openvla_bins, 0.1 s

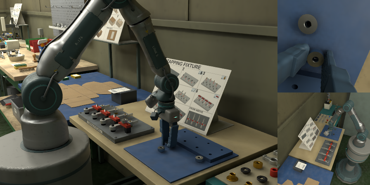R 110 198 1271, 2 96 28, -49 -23 84, 27. Base. Camera 560, -3 -96 -28

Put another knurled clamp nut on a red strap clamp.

128 122 127 128 128 128 1 128 128 128
